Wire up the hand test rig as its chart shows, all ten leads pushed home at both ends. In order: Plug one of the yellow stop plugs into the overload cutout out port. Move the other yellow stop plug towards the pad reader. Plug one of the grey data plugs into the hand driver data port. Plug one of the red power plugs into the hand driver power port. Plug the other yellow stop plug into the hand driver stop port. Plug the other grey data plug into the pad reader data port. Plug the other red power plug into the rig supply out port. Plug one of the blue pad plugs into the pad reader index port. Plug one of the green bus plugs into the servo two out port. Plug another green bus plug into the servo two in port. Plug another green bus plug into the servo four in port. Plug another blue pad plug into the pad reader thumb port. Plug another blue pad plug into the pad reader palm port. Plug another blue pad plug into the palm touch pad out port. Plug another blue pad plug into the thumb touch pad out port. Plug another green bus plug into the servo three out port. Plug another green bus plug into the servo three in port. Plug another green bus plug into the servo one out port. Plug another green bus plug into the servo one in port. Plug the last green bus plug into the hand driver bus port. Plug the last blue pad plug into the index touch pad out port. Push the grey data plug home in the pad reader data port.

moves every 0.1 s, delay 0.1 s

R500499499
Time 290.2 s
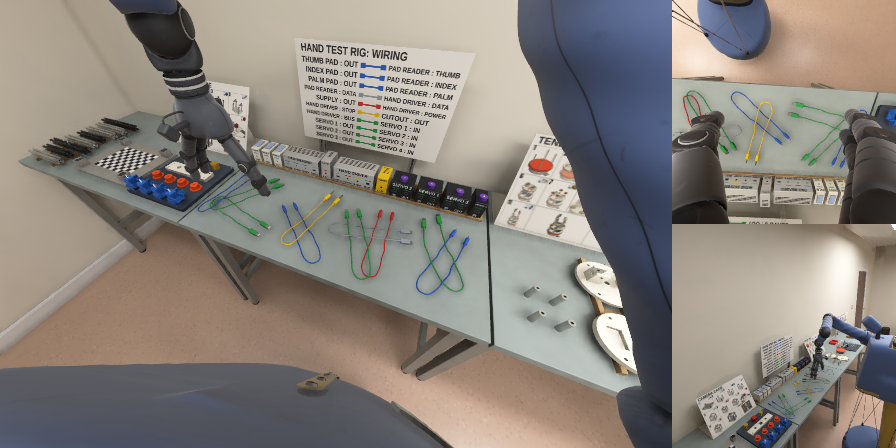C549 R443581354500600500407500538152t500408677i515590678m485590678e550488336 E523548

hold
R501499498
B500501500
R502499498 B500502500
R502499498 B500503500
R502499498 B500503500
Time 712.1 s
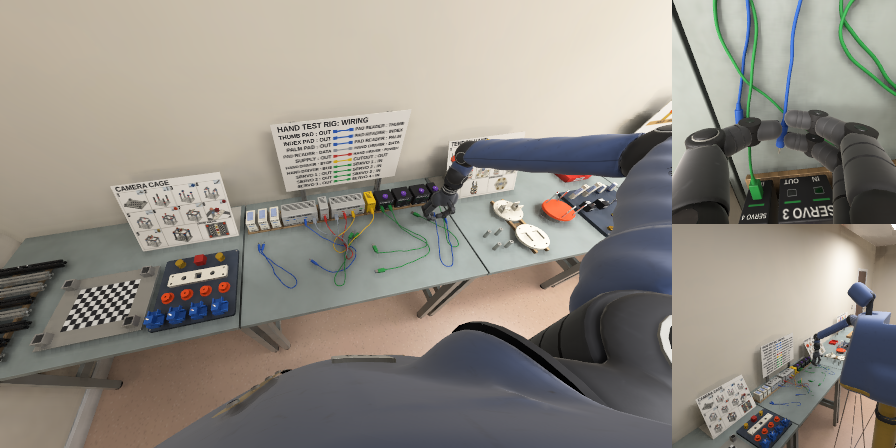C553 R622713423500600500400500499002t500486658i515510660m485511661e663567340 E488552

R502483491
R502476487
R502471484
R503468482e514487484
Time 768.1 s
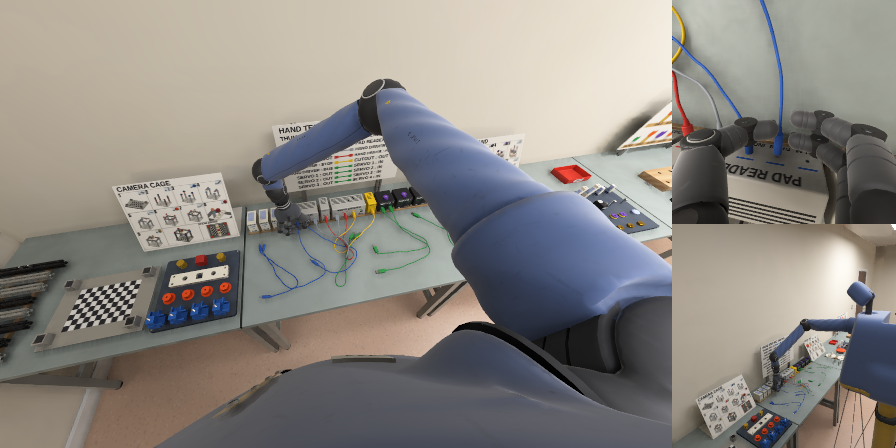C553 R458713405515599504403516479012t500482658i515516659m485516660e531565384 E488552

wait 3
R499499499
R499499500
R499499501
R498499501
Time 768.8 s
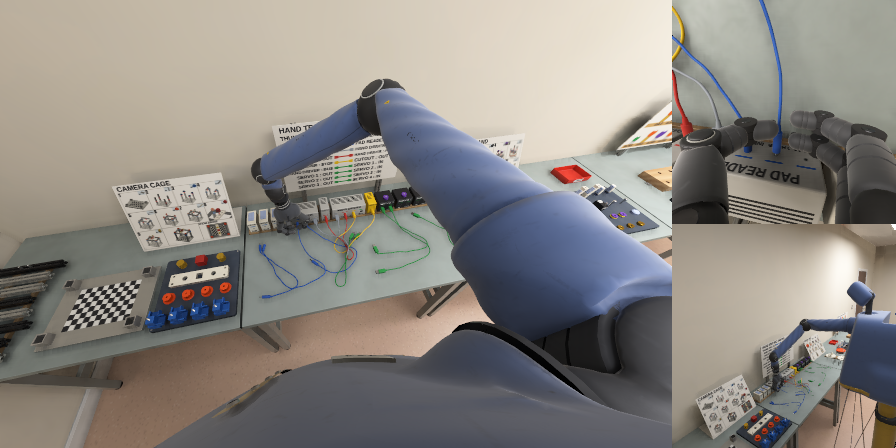C553 R458713405515599504403516479012t500482659i515516659m485516660e531565384 E488552

R498499501
R499499501
R499499502t500501500
R499499503
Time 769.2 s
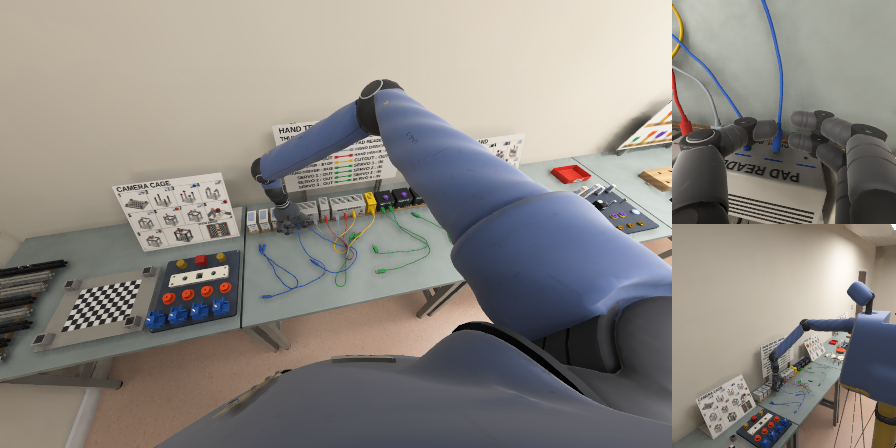C553 R457713406515599503404516479012t500481659i515516659m485516660e531565384 E488552

R498498504
R498498505
hold
R498498506
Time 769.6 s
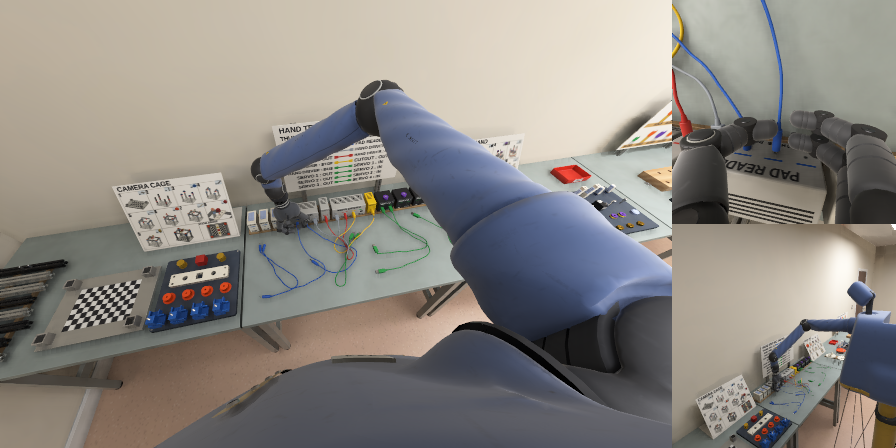C553 R457713406515599503403516479013t500481659i515516659m485516660e530566384 E488552

R498498507t500502499
R498498507
R497498507
R497498507
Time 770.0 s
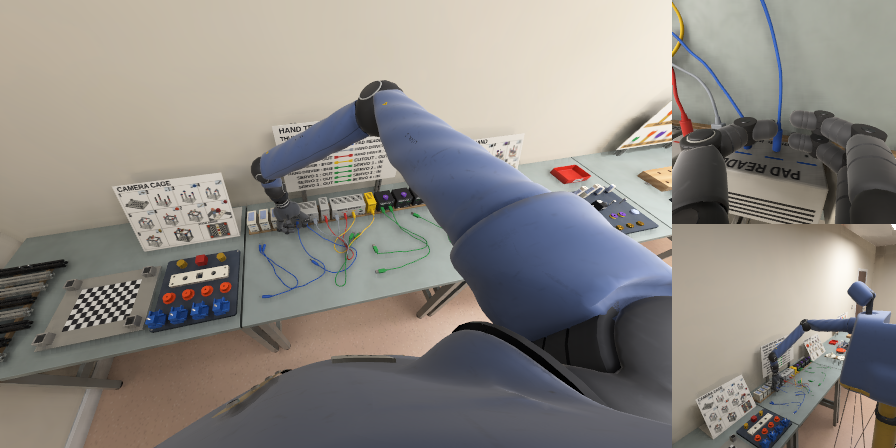C553 R457713407515599503403516479012t500481659i515516659m485516660e530566384 E488552

Rt500503499
R499499499500500500500
hold
R499499499
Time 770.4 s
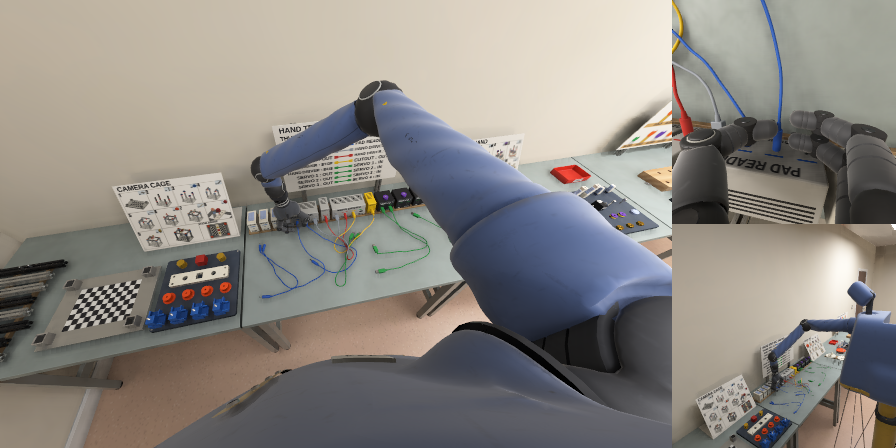C553 R457713408516599503403516480012t500481659i515516659m485516660e530566384 E488552

hold
hold
hold
hold
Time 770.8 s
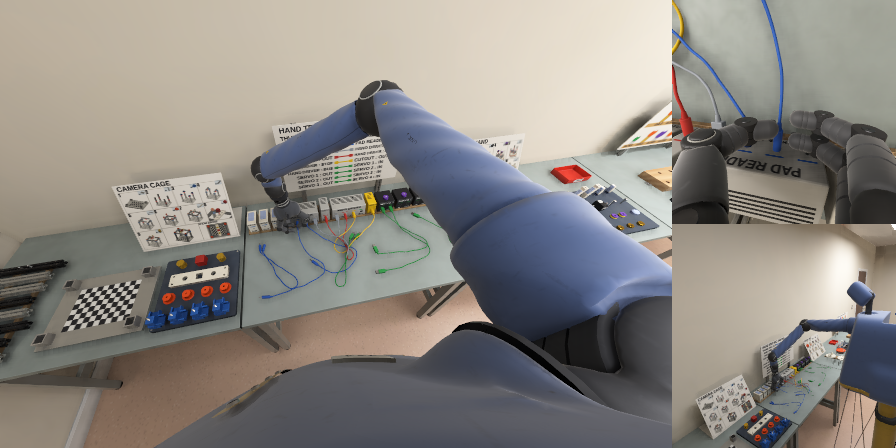C553 R457713407516599503403516479012t500482659i515516659m485516660e530566384 E488552

R499499498
R500499497
R501497496t500503499
R501495496t500502499
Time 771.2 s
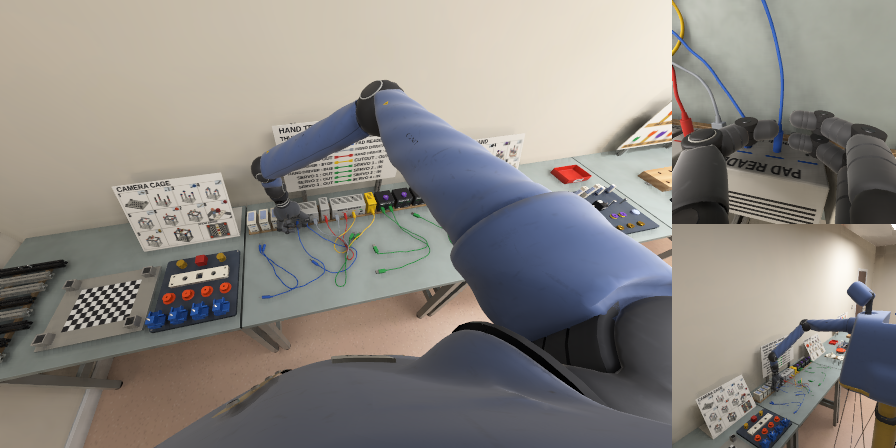C553 R458713407516599503403516479011t500483659i515516659m485516660e531565384 E488552

R501491495t500501499
R500489494t500499500
R500492496t500498501
R500497498
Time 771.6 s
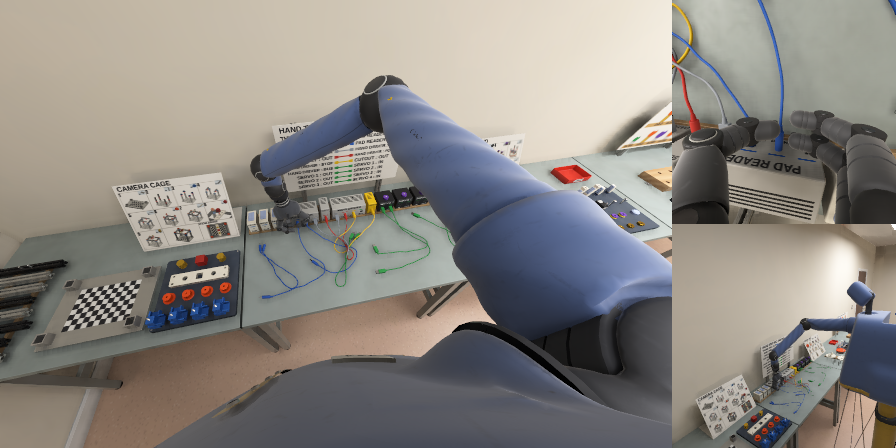C553 R458710405515599503403516479010t500483658i515516659m485516660e533563384 E488552

hold
hold
hold
R500495495t500498500i500502501m500502500
R501491491t500496500i500504501m500504500
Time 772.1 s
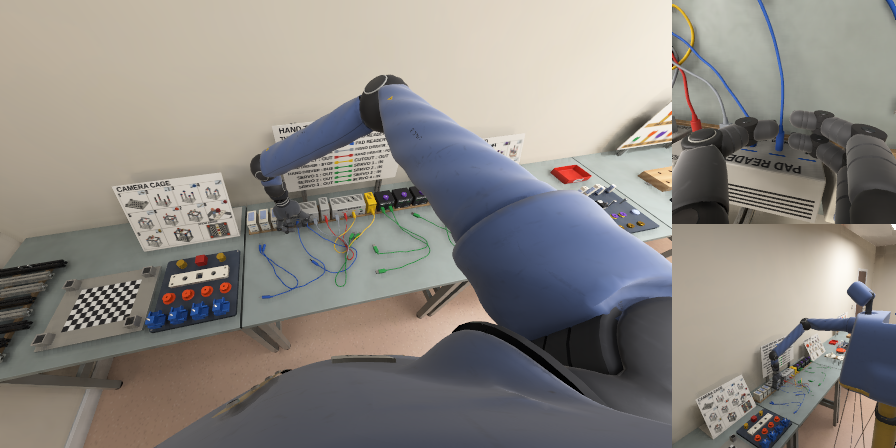C553 R458710405515599503403516479011t500482659i515516660m485516660e533563384 E488552

R500488484500499500500t500495500i500505501m500505500
R498487477500498501500i500504500
R491492469499496502500e501496500
R485498463499495503500
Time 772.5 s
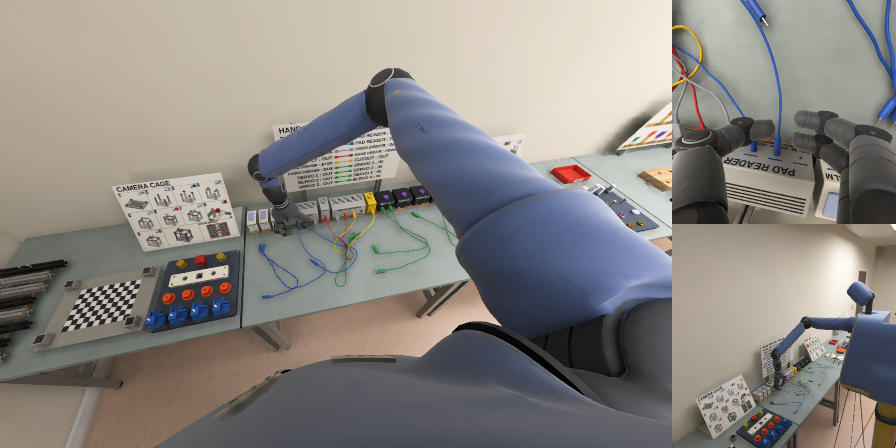C553 R458705397514599504404515477021t500477659i515521660m485521660e535560385 E488552

R482502460498494504500
R482503459498493504500e496506499
R482502460498493504500
R482502460499493504500
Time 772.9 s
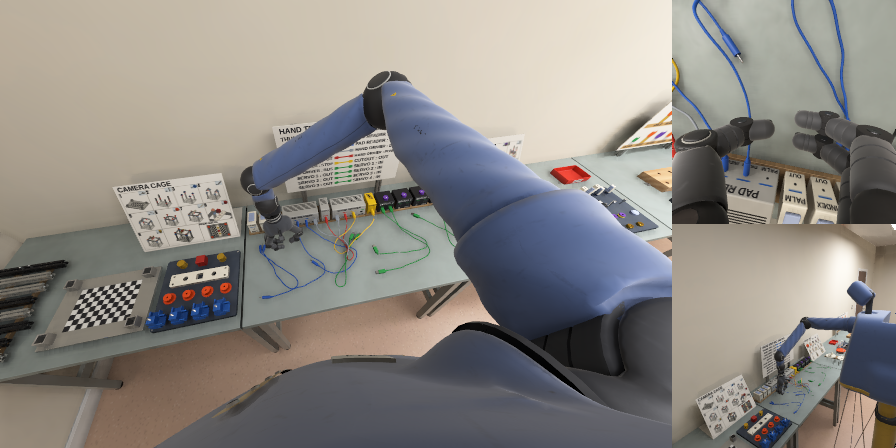C553 R449707378507600502406508466022t500477659i515521660m485522660e533562384 E488552

R482502460499494505500
R483505462498494505500e494510498
R486513466498495503500
R489520471499497502500
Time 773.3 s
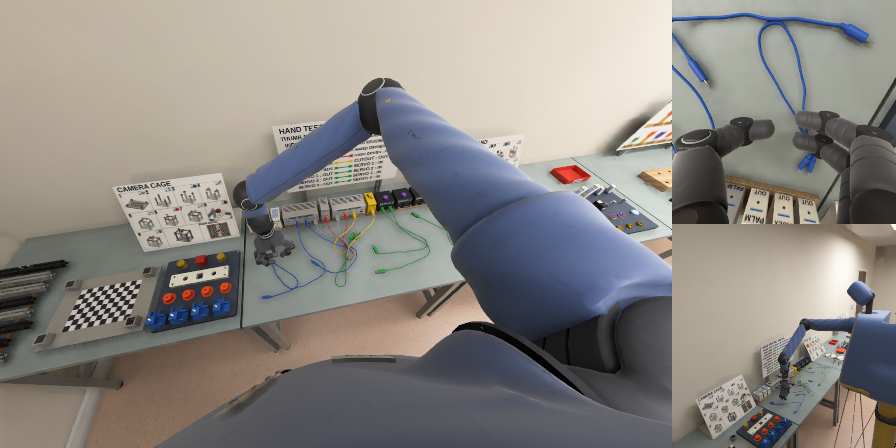C553 R443709363502600501409502458022t500477659i515521660m485522660e531565384 E488552

R492525479
R495525486
R498520492e495515497
R500512496
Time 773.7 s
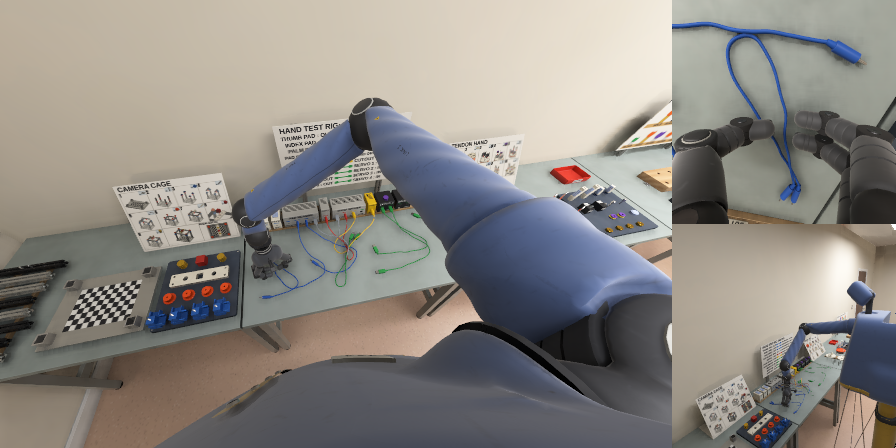C553 R440720355501600500410501457022t500477659i515521660m485522660e526574382 E488552

hold
R500500499500499500500
hold
R499499499500500500500
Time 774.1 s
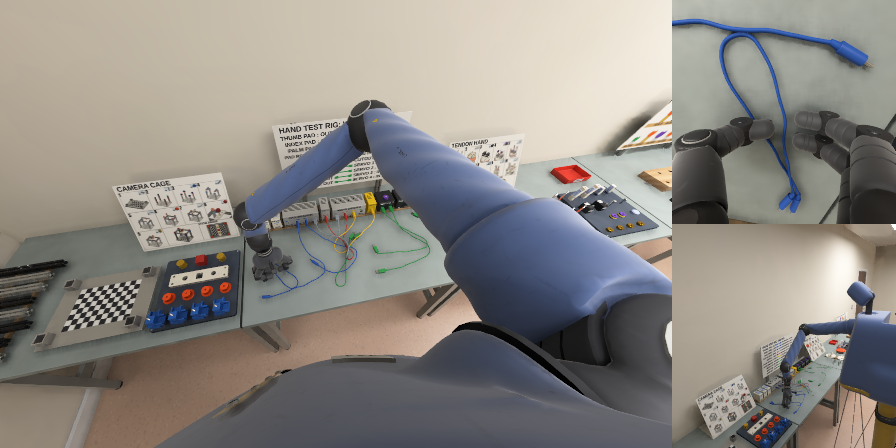C553 R440722355500600500410500456022t500477659i515521660m485522660e525575381 E488552

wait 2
Rt500504500i500496500m500496500
Rt500505499i500498499m500497499
Rt500503500i500497500m500497500
Rt500503499i500498499m500498499
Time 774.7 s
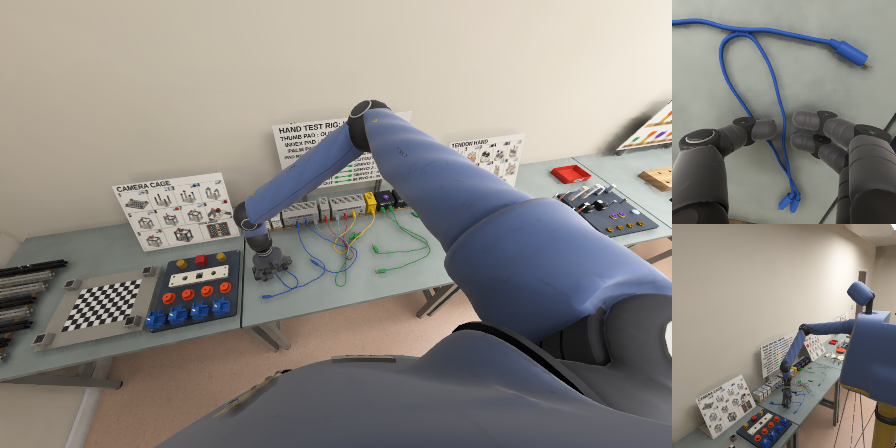C553 R440722355500600500410500456016t500481658i515519660m485519660e525575381 E488552

Rt500501500i500497500m500497500
R500500499t500501499i500498499m500498499
R500501499t500505497i500495498m500495498
R499501499t500501500i500499500m500499500
Rt500504499i500497499m500496499
